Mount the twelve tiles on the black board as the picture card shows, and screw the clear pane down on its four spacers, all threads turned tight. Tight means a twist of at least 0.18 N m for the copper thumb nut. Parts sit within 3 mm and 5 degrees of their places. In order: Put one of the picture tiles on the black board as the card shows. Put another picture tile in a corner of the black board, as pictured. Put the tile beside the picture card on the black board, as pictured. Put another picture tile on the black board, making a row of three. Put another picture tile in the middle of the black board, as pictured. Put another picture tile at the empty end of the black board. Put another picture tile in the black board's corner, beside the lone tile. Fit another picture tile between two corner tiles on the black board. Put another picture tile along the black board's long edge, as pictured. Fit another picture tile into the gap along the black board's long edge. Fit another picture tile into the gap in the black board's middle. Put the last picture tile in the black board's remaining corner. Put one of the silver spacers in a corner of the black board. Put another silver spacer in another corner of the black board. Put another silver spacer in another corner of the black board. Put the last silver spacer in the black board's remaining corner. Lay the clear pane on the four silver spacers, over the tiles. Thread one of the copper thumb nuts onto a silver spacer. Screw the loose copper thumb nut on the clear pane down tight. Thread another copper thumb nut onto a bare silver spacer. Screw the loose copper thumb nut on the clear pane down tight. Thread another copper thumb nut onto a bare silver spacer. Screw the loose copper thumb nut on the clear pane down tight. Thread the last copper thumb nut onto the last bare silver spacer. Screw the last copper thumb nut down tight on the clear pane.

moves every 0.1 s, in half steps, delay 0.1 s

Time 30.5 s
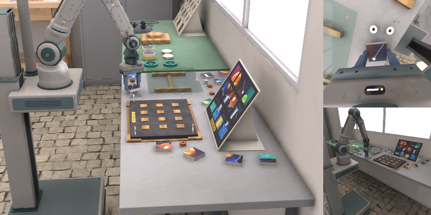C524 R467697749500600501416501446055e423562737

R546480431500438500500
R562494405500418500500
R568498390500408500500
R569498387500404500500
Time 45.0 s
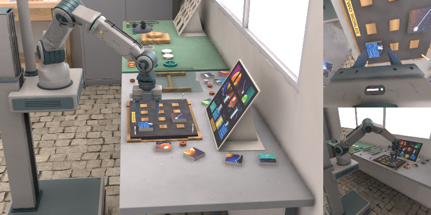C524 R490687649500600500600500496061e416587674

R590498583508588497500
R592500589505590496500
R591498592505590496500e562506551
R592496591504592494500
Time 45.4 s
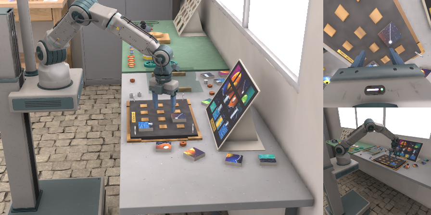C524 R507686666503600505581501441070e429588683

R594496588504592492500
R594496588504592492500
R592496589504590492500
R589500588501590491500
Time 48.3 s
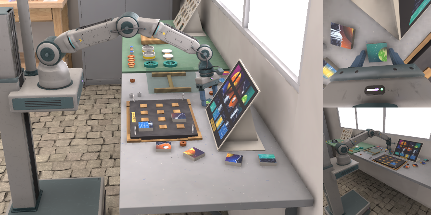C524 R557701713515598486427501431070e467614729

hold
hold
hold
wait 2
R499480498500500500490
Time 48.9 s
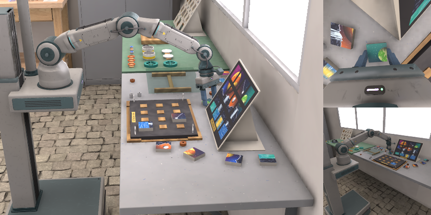C524 R557702713515598486427501431055e467614729

R499460498
R494436496500502500500
R484428491500504500500
R455440467500512500500
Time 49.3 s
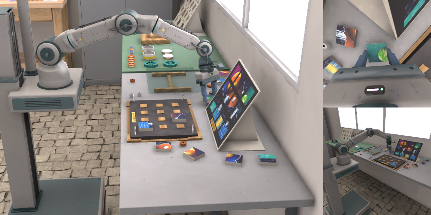C524 R557694713515598485427501432055e465610729

R427464441500522500500e452420472
R408486417500530500500
R406496403501532502500
R413500394501534502500
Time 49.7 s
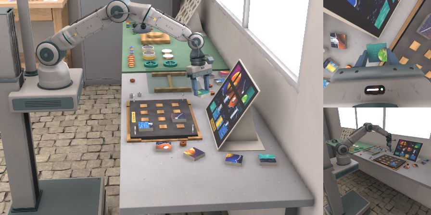C524 R544686702513598483418501442055e456595724

R425500386501534502500
R440498379500534500500
R450498373500534500500
R462500369500534500500
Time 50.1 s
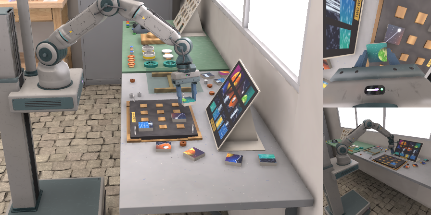C524 R528686679508598481407501464055e450588716

R469502373500532500500
R481510396498528501500
R491518425498522501500
R499526460500514500500
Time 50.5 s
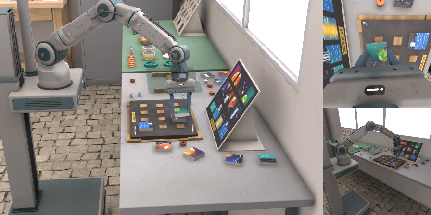C524 R522686653504598480401501486055e450593705

R500526483
R501518497
R501508502
R501504502
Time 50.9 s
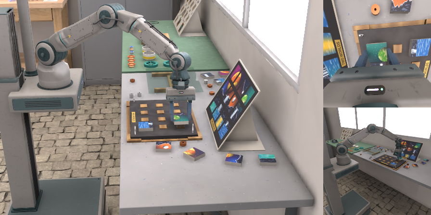C524 R521691648502598480400501492055e452598702

hold
hold
hold
R502508499500502500500
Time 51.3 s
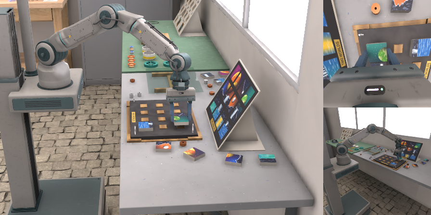C524 R522692648502598480400501492055e452599702

R503516501
R501520502
R498518501
R500516500
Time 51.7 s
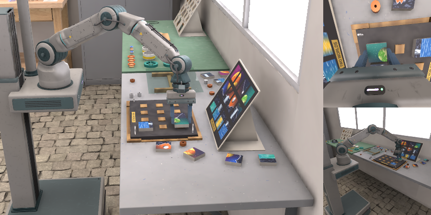C524 R522695648502598480400501493055e453600702

R500512500
R500508500
R503506501
hold
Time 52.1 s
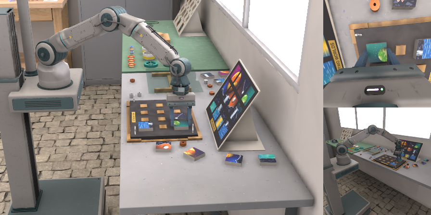C524 R522697648502598480400501493055e453601702

hold
R500502500500500500514
R500502500500500500506
hold
hold
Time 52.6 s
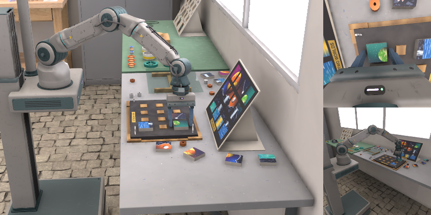C524 R522697648502598480400501493067e453601702

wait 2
R500496500
R500484500e499482496
R500466500e499466496
R500452500e497454499
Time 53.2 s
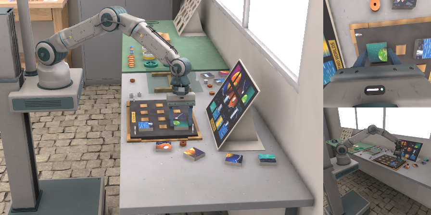C524 R522696648502598480400501493061e453600702

R501448502e498454501
R501450502e498452501
R500452500e500454500
R500456500e500454500
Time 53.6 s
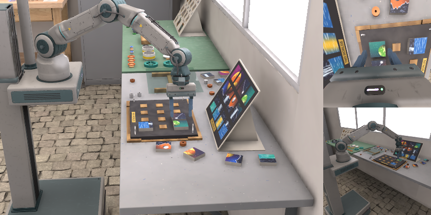C524 R522686648502598480400501493061e453590702

R500456500e500456500
R500464500e502460499
R500476500e502470499
hold
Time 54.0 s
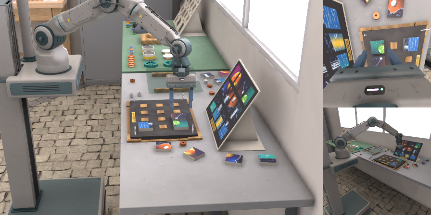C524 R522677648502598480400501493061e453581702

R500500500
hold
hold
hold
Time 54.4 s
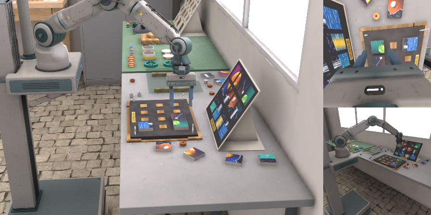C524 R522676648502598480400501493061e453580701

R488500502
R467500503502500499500
R427500502504500501500
R389500502508500499500
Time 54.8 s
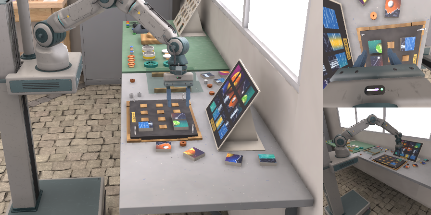C524 R517676649502598480400501493061e452577702

R363500502509500501500
R355500503511500501500
R356500505511500502500
R356500505511500502500
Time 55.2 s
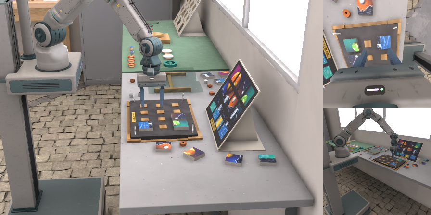C524 R489676649502599487400501493061e439562700

R355500508511500502500
R353502508511500501500e415454480
R354502506509500501500e417462480
R362502505510500503500
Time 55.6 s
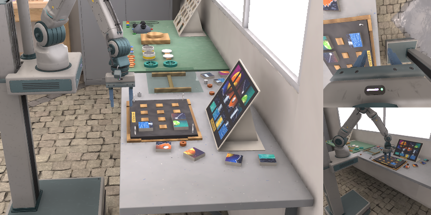C524 R459677651502600494400502493061e422551696

R388500507510500503500
R415498506509502501500
R450498502
R477498500
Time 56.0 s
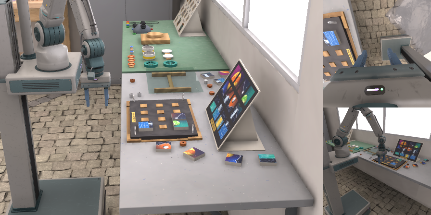C524 R437676652501600500400501494061e409546694

hold
hold
hold
B500500498
B500500493
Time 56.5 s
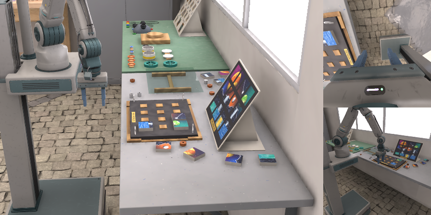C524 R436676652501600500400501494061e407545694

B500500484
B500500474
R497500499 B500500466
B500500458
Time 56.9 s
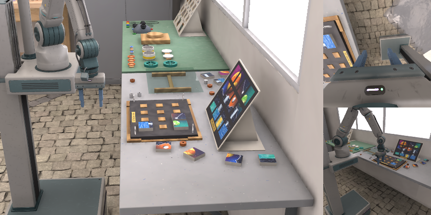C524 R433676649501600500400501498061e405546692

B500500451
B500500444
B500500439
B500500433
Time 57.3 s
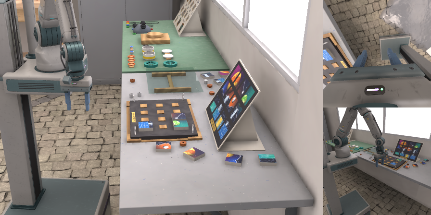C524 R420676640501600500401501511061e399545687

R499500498 B500500427
B500500422
B500500418
B500500416
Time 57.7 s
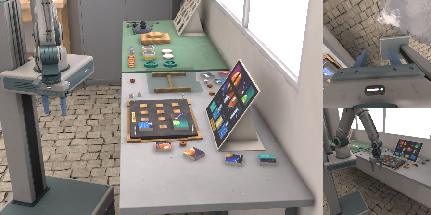C524 R399676630501600500405501531061e388546680

B500500413
B500500412
B500500411
B500500412
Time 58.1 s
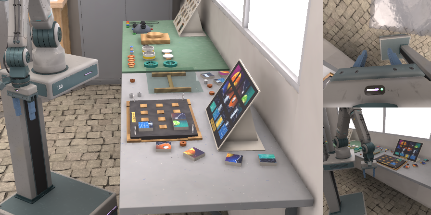C524 R372676624501600500415501553061e373546675

B500500413
B500500416
B500500419
B500500423
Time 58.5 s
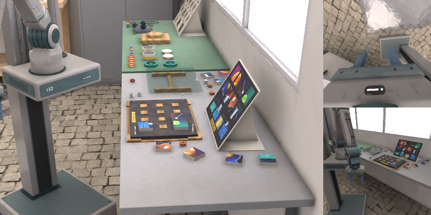C524 R344676625501600499431501573061e358546675

B500500427
B500500433
B500500439
B500500445
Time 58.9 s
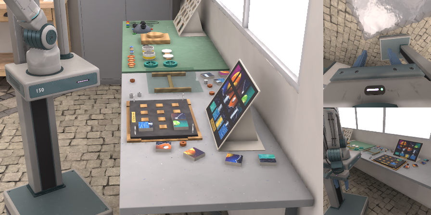C524 R321676632500600499448501585061e345546677

B500500452
R502500500 B500500460
B500500469
B500500477
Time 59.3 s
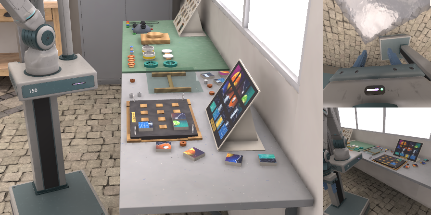C524 R307676639500600499461501592061e337546680

B500500485
R502500498
B503500499
B510500501
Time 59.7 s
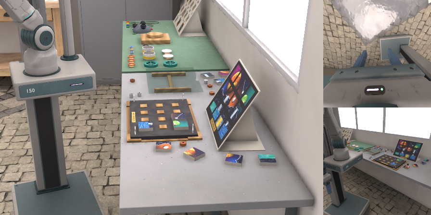C524 R302676641500600499465501594061e334546681

R500500500 B520500501
B529500500
B536500500
B543500500
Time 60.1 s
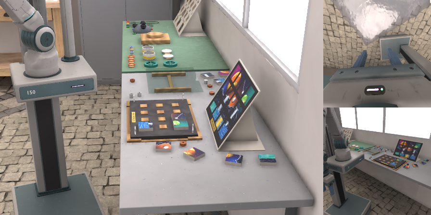C524 R305676635500600499465501594061e337546675

B550500500
B557500499
B562500499
B566500499
